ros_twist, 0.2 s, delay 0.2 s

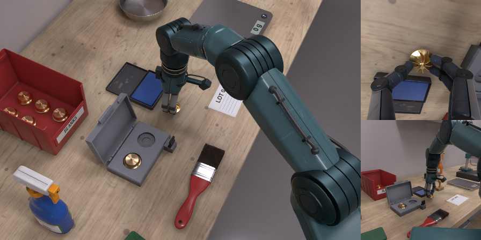R 606 132 31, -2 2 -100, -84 54 3, 23, tips 0 -18 122, 10 20 123, -10 19 123. Camera 9 331 891, 52 -19 -83, -31 -95 3

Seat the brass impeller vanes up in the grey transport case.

twist: {linear: {x: -0.034, y: 0.042, z: 0.036}, angular: {x: 0.00, y: 0.00, z: 0.00}}
gripper: {position: 0.008}
thumb: {thumb_x: 0.000, thumb_y: 0.000, thumb_z: 0.000}
index: {index_x: 0.000, index_y: 0.000, index_z: 0.000}
middle: {middle_x: 0.000, middle_y: 0.000, middle_z: 0.000}
